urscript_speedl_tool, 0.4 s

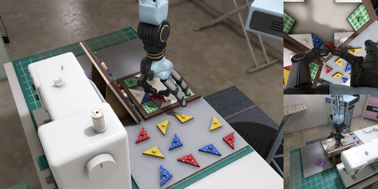R 51 783 822, 7 100 -2, 93 -8 -35, 5, tips 0 -17 158, 30 108 169, 0 12 161, -30 108 169. Camera 863, -1 69 72, 100 2 0

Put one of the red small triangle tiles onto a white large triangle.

speedl(in_tool([0.092, -0.183, -0.011, 0.00, 0.00, 0.00]), a=5)
rq_move(255)
set_thumb([0.000, 0.000, 0.000])
set_index([0.000, 0.000, 0.000])
set_middle([0.000, 0.000, 0.000])
set_ring([0.000, 0.000, 0.000])
